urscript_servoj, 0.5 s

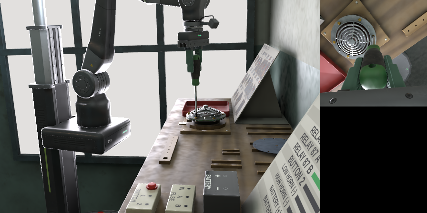R joints 5 26 74 0 80 16, 543 -108 223, 1 0 -100, -36 -93 0, 31. Torso joints 424. Base. Camera 893 -1253 378, -38 90 -23, 93 38 -4
servoj([0.0883, 0.4451, 1.2859, -0.0002, 1.3993, 0.2821])
rq_move(182)
set_torso([0.424])
set_base([0.000, 0.000, 0.0000])

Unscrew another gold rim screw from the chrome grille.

servoj([0.0908, 0.4545, 1.2818, -0.0016, 1.4076, -0.8227])
rq_move(205)
set_base([0.000, 0.000, -0.0001])
